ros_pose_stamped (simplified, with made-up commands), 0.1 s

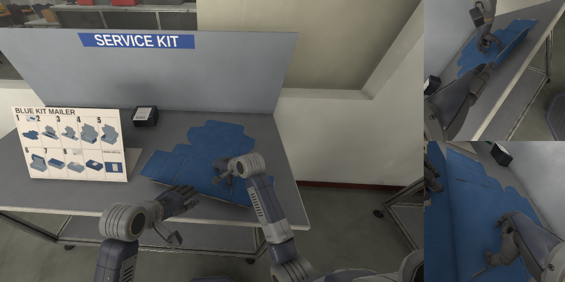R 506 -63 863, 1 0 -100, 88 48 1, 41, tips 14 9 119, 15 87 121, 6 44 74, -10 41 66, -22 39 60. L 332 99 907, -2 1 -100, -86 52 2, 30, tips 55 -104 74, 26 -143 97, 4 -154 102, -17 -145 97, -40 -124 85. Base. Camera 110 -4 1475, 71 -3 -70, -5 -100 0
right_pose: {position: {x: 0.5064, y: -0.0630, z: 0.8629}, orientation: {x: 0.509, y: 0.861, z: 0.004, w: 0.005}}
right_gripper: {position: 0.0412}
right_thumb: {thumb_x: 0.0139, thumb_y: 0.0092, thumb_z: 0.1188}
right_index: {index_x: 0.0150, index_y: 0.0872, index_z: 0.1210}
right_middle: {middle_x: 0.0061, middle_y: 0.0436, middle_z: 0.0743}
right_ring: {ring_x: -0.0098, ring_y: 0.0406, ring_z: 0.0663}
right_little: {little_x: -0.0216, little_y: 0.0395, little_z: 0.0600}
left_pose: {position: {x: 0.3319, y: 0.0985, z: 0.9066}, orientation: {x: 0.491, y: -0.871, z: -0.009, w: 0.008}}
left_gripper: {position: 0.0297}
left_thumb: {thumb_x: 0.0551, thumb_y: -0.1037, thumb_z: 0.0744}
left_index: {index_x: 0.0264, index_y: -0.1431, index_z: 0.0968}
left_middle: {middle_x: 0.0045, middle_y: -0.1536, middle_z: 0.1017}
left_ring: {ring_x: -0.0173, ring_y: -0.1449, ring_z: 0.0972}
left_little: {little_x: -0.0398, little_y: -0.1237, little_z: 0.0845}
base: {forward: 0.0000, left: 0.0000, turn_left: 0.000}

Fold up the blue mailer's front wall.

right_pose: {position: {x: 0.5043, y: -0.0632, z: 0.8507}, orientation: {x: 0.506, y: 0.863, z: 0.000, w: 0.000}}
right_gripper: {position: 0.0381}
right_thumb: {thumb_x: 0.0121, thumb_y: 0.0103, thumb_z: 0.1189}
right_index: {index_x: 0.0167, index_y: 0.0835, index_z: 0.1220}
right_middle: {middle_x: 0.0061, middle_y: 0.0433, middle_z: 0.0750}
right_ring: {ring_x: -0.0098, ring_y: 0.0406, ring_z: 0.0664}
right_little: {little_x: -0.0215, little_y: 0.0395, little_z: 0.0601}
left_pose: {position: {x: 0.3376, y: 0.1134, z: 0.9086}, orientation: {x: 0.493, y: -0.869, z: -0.024, w: 0.015}}
left_gripper: {position: 0.0301}
left_thumb: {thumb_x: 0.0553, thumb_y: -0.1038, thumb_z: 0.0740}
left_index: {index_x: 0.0263, index_y: -0.1431, index_z: 0.0967}
left_middle: {middle_x: 0.0047, middle_y: -0.1535, middle_z: 0.1018}
left_ring: {ring_x: -0.0176, ring_y: -0.1443, ring_z: 0.0976}
left_little: {little_x: -0.0400, little_y: -0.1248, little_z: 0.0837}
base: {forward: -0.0002, left: 0.0002, turn_left: 0.000}
